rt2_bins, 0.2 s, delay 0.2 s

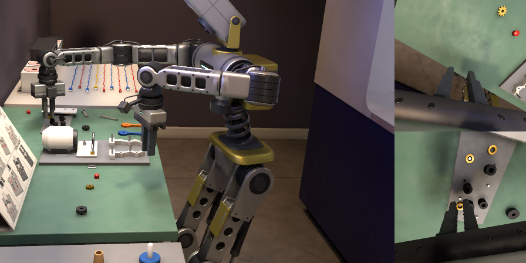R 607 -266 952, 0 0 -100, -97 -23 0, 12. L 400 320 1032, 0 0 -100, 14 -99 0, 26. Base. Camera 776 1571 1547, -36 -87 -33, -93 36 7

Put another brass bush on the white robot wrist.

0 118 157 147 128 128 128 254 128 128 128 128 128 128 195 128 128 128
